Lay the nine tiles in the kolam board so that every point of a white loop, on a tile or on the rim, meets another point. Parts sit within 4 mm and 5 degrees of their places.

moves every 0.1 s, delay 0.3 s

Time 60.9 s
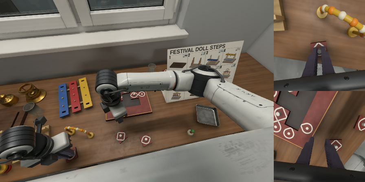C554 R478630300500600500554500416032e552568308 L425642266500600499587501549011e366546230 E489554

R502528487
R501525496499499500500
R500518499
R500510500
hold
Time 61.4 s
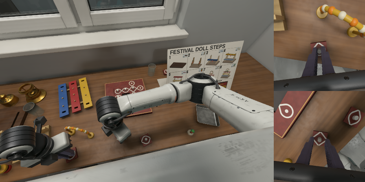C554 R480640284500600499566499425032e552574305 L425642266500600499587501549011e366546230 E489554

hold
hold
R500500500500500500494
hold
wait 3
R500499500500500500494
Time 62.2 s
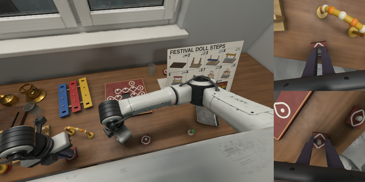C554 R480642285500600499566499425032e553575304 L425642266500600499587501549011e366546230 E489554

hold
R500500500500500500494
hold
R500500500500500500495
hold
